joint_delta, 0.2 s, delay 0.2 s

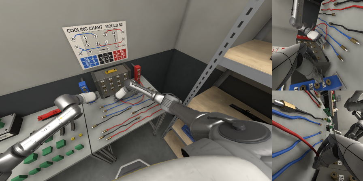R joints 43 22 -40 70 86 -57 -113, 712 -22 27, 53 36 -77, -55 84 1, 0, tips 18 40 122, 19 63 124, 7 47 72, -11 45 64. L joints 31 46 -48 114 31 -48 -26, 659 157 145, 63 12 -77, -19 98 0, 12, tips 16 -31 122, 18 -71 124, 7 -47 80, -11 -43 71. Torso joints 873. Base. Camera 133 -25 712, 65 -22 -73, -32 -95 0

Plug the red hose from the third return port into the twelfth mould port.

R477550479624394526652500t500504499i501496498m500500500r500500499 L500500500500500500500499t500500500i500500500m500500500r500500500 B500500500
